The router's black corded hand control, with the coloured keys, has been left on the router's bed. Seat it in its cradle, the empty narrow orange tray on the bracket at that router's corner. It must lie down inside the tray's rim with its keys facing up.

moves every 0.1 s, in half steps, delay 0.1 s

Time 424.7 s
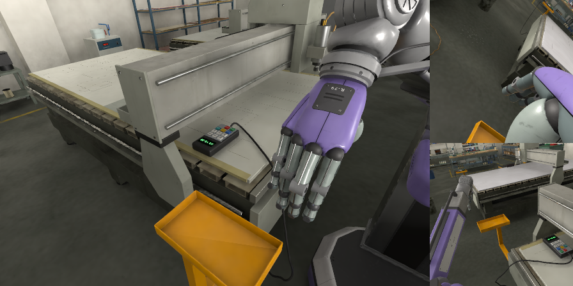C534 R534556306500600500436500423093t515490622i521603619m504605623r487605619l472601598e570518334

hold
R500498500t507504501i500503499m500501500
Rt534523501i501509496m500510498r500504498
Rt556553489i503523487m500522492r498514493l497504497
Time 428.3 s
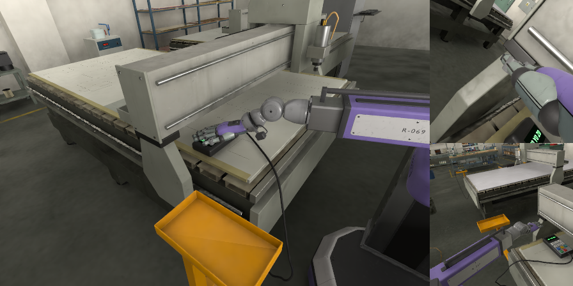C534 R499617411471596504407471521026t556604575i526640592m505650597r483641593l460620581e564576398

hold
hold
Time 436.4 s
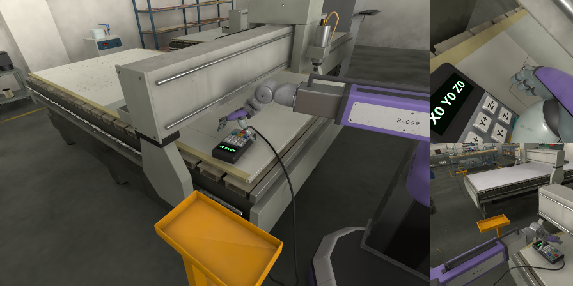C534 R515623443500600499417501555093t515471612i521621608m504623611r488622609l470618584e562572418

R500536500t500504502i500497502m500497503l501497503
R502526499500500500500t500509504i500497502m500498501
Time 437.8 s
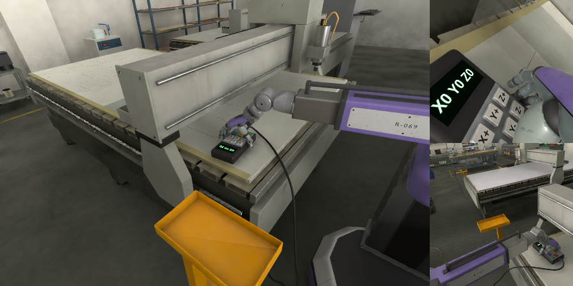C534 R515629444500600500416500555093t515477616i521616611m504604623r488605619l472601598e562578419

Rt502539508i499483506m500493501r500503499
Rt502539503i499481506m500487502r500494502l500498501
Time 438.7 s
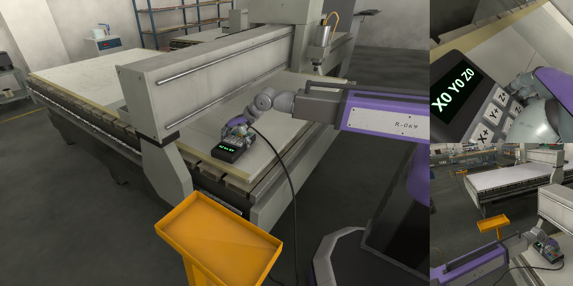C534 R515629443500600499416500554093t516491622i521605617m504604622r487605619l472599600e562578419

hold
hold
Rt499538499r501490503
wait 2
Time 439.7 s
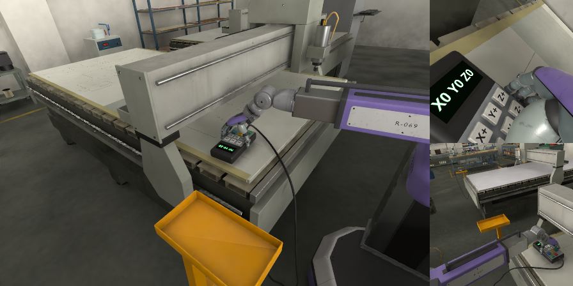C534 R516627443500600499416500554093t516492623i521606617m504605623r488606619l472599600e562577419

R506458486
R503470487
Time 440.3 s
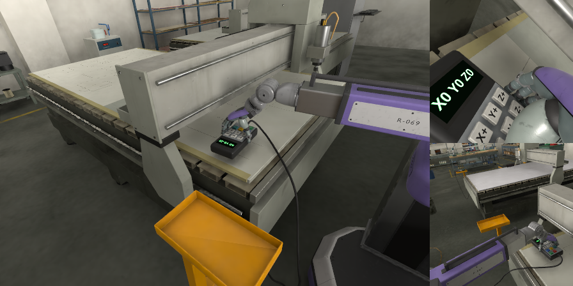C534 R516621441500600500416500555093t516492623i521606616m504605623r488606619l472599600e563571417

hold
Rt494536498m502480501r501487503
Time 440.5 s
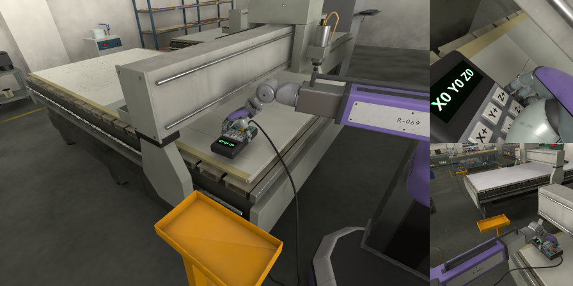C534 R516621441500600500416500555093t516492623i521606616m504605623r488606619l472599600e563571417

hold
R499490494500496500500
R497474477500486500500t493535498
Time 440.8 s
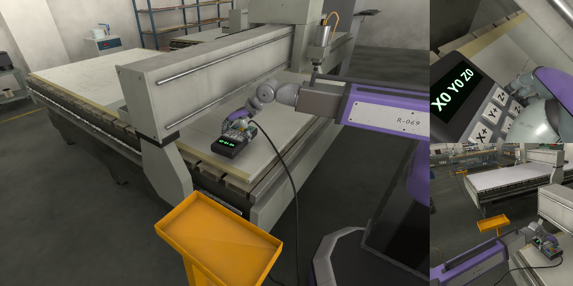C534 R516621441500600500416500555093t516492623i521606617m504605623r488606619l472599600e563571417

R494456456500476500500
R491444437500468500500
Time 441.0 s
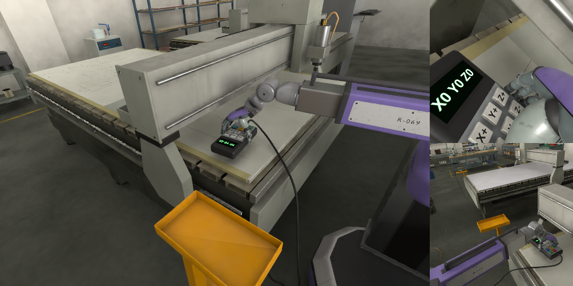C534 R516618438500600500413500549093t516492623i521606617m504605623r488606619l472599600e564568415

R486438422498462501500
R484440410498462501500t493535498i500485503r501486504
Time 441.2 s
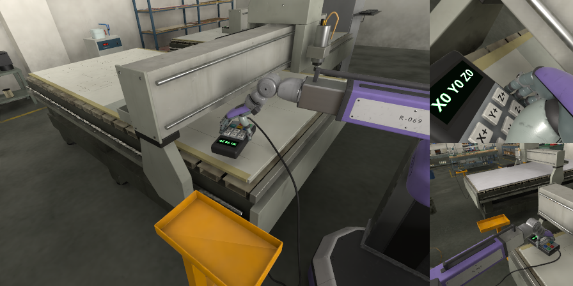C534 R515614433500600500409500541093t515492623i521606617m504605623r488606619l472599600e564565413

R480444402498462501500
R480450401497464499500
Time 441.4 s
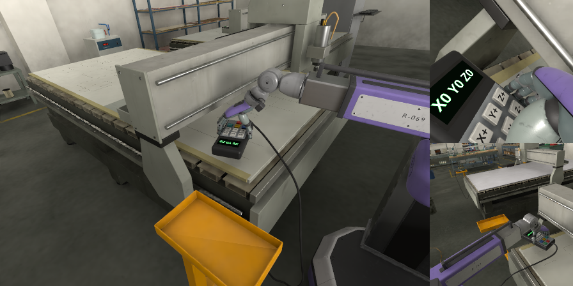C534 R513608424500600499404500528093t515492623i521606617m504605623r488606619l472599600e563560409

R479454399497466499500m501479501r500489503
R480460398498468501500
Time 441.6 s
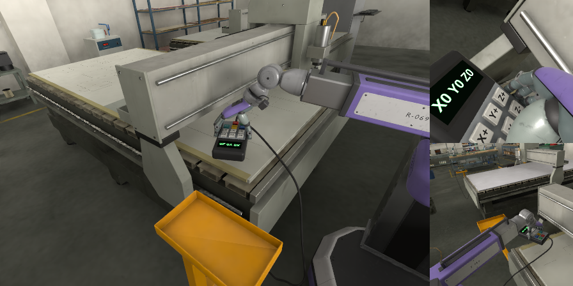C534 R511603414500600499401500516093t514492623i521606616m504605623r488606619l472599600e561556404

R481464395498468501500
R482468393497468499500
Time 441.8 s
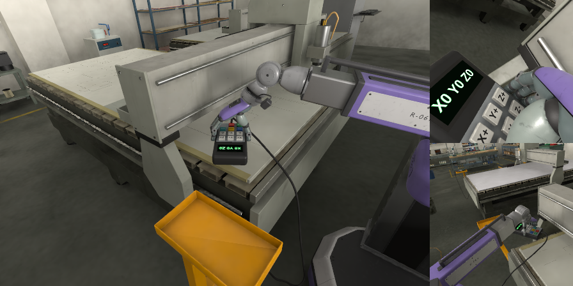C534 R509599404500600499400500504093t514492623i521606616m504605623r488607619l472599600e560553398

R481470395497468499500t495534498r501488503
R481470395498468501500
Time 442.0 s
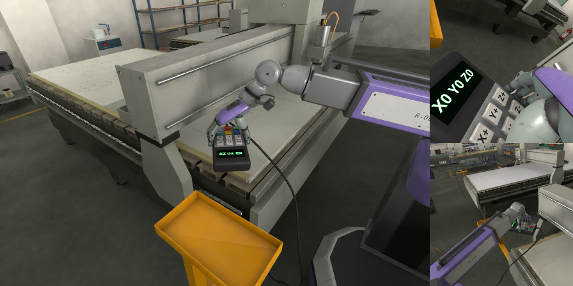C534 R507596393501600498400500493093t514492623i521606616m504605623r488607619l472599600e557551392

R481472395498468501500
R482478393497468499500
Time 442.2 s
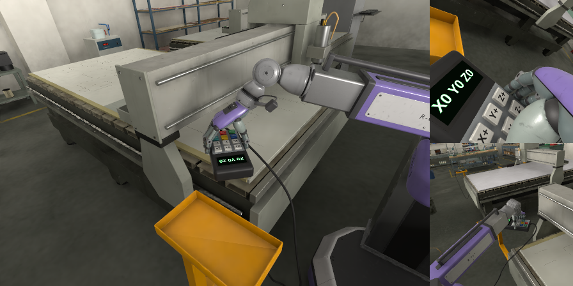C534 R505594382501600498402500481093t514492623i521606616m504605623r488606618l472599600e555549386

R481482391497468499500
R480488392497466499500t496533498r500483504
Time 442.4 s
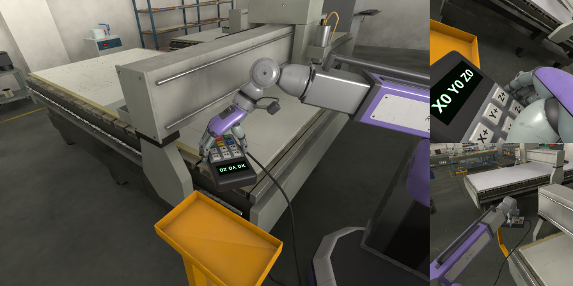C534 R503592371501600498405500470093t514492623i521606616m504605623r488606618l472599600e551547379

R480492394498464501500
R480496392498464501500
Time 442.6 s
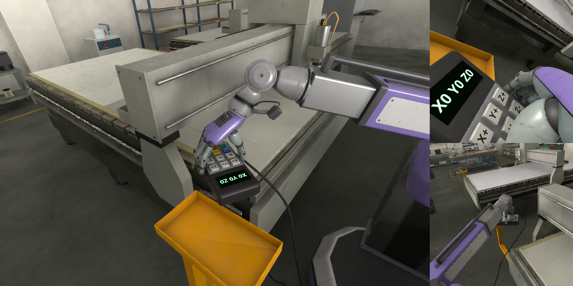C534 R500591357502600498410501456093t514492623i521606616m504605623r488606619l472599600e545546369

R480498392498462501500
R480506398499460498500
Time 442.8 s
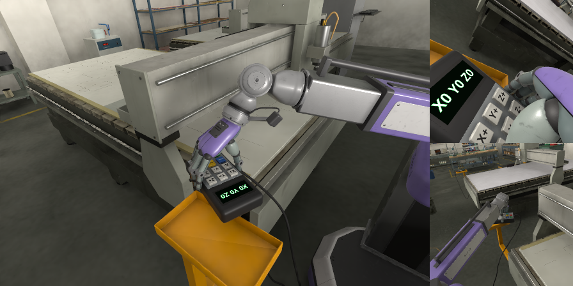C534 R498591349502600498415500447093t515492623i521606616m504605623r488606619l472599600e543546366

R484516410499460498500
R488524426498464501500
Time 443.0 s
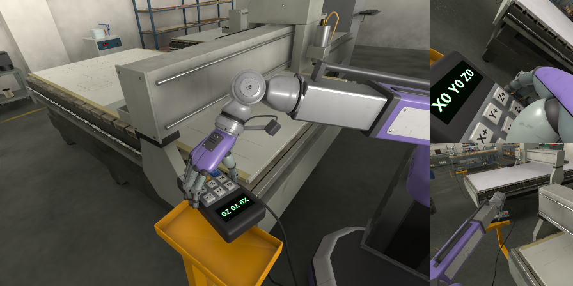C534 R496592338502600498424501435093t515492623i521606616m504605623r487606619l472599600e538547359

R489522443498470501500
R494512470498482501500
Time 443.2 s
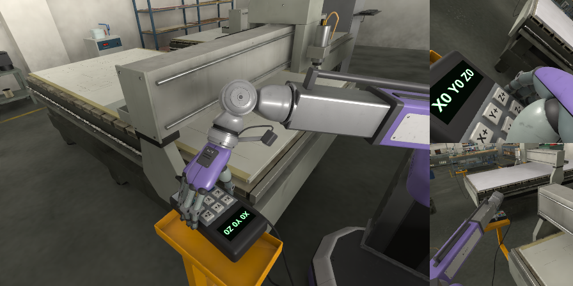C534 R494595330503600498433501426093t515492623i521606616m504605623r487606619l472599600e534549354

hold
hold
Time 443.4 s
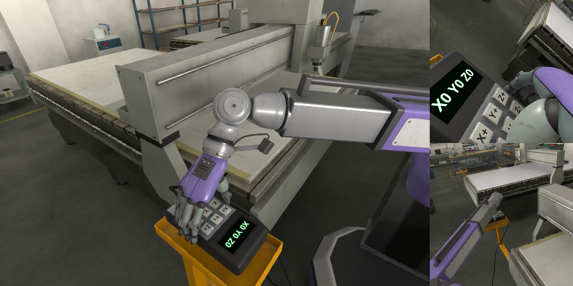C534 R493597326503600498439501421093t515492623i521606616m504604623r487606619l472599600e531551352

hold
Ri500486503m501478501r501483504
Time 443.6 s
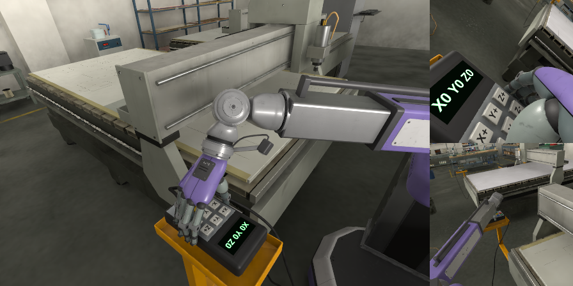C534 R493597326503600498439500421093t515492623i521606616m504604623r487606619l472599600e531551352

hold
R503496501
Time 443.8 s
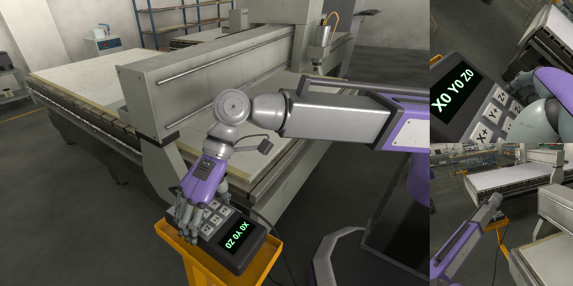C534 R493597326503600498439500421093t515492623i521606616m504604623r487605619l472599600e531551352

R504494503
hold
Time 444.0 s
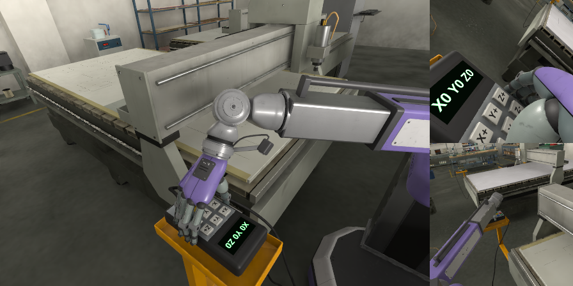C534 R493597326503600498439500421093t515492623i521606616m504604623r487605619l472599600e531551352

hold
hold
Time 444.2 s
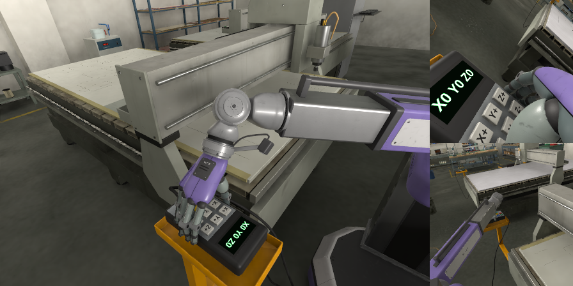C534 R494597326503600498439500421093t515492623i521606616m504604623r487605619l472599600e531551352

hold
Rr501482504
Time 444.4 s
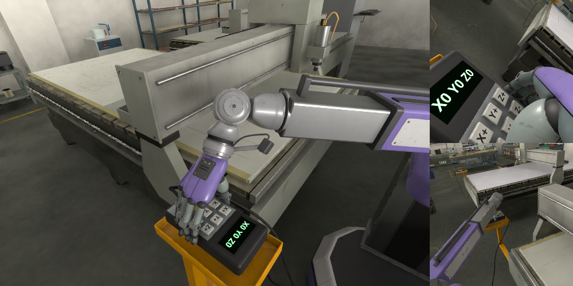C534 R494597326503600498439500421093t515492623i521606616m504604623r487605619l472599600e531551352

hold
hold
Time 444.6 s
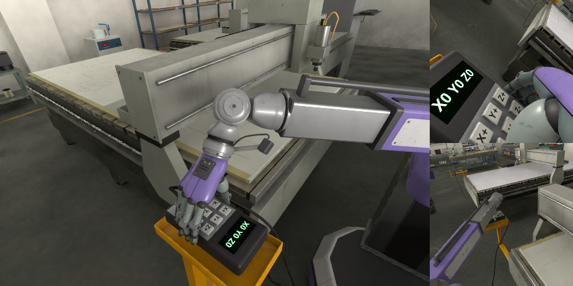C534 R494597326503600498439500421093t515492623i521606616m504604623r487605619l472599600e531551352

R503518501503500501500
R504538503
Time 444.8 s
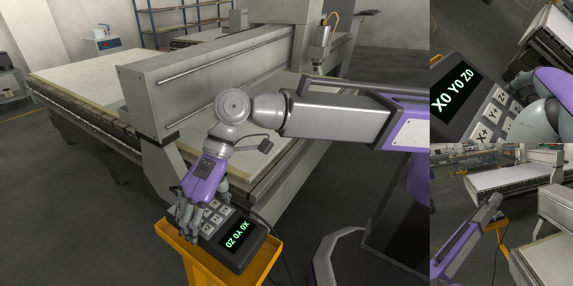C534 R494597326502600498439500421093t515492623i521606616m504604623r487605619l472599600e531551352

R502542504
R502532504
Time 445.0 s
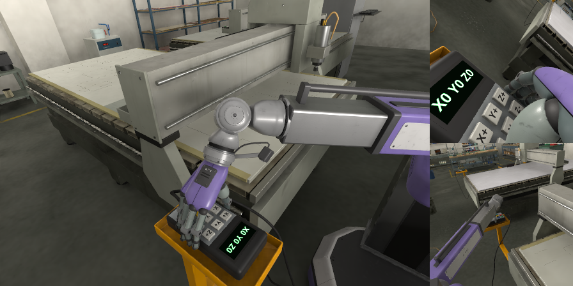C534 R494603326502600499439501421093t515492623i521606616m504604623r487605619l472599600e531554352

R501522502
R501516502
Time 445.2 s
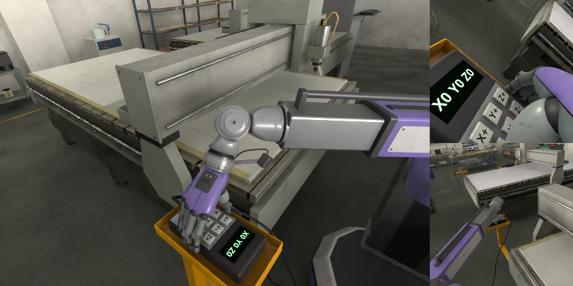C534 R494606327502600499439501421093t516492623i521606616m504604623r487605619l472599600e531558352

R501506502
hold
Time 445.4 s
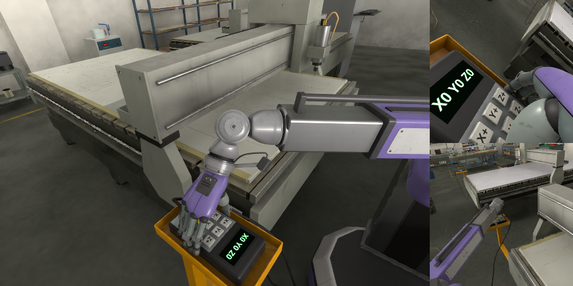C534 R494608327502600499439501421093t516492623i521606616m504604623r487605619l472599600e531560352

hold
hold
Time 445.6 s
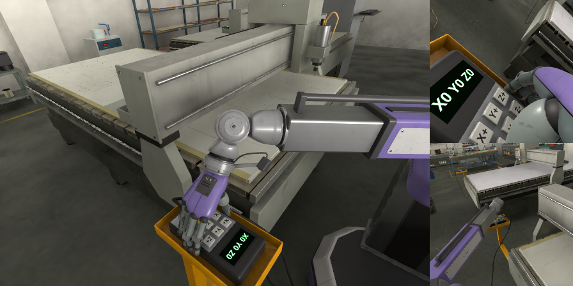C534 R494608327502600499439501421093t516492623i521606616m504604623r487605619l472599600e531560352

hold
hold
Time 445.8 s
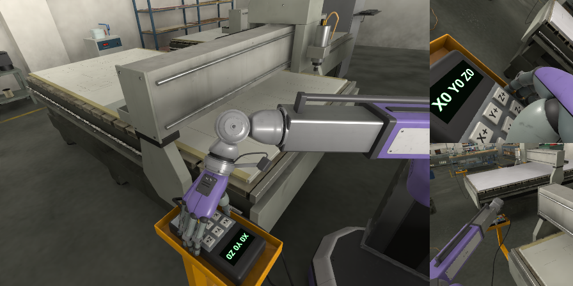C534 R494608327502600499439501421093t516492623i521606616m504604623r487605619l472599600e531560352

hold
R503502501t497525501i501490503m501483502r501486503
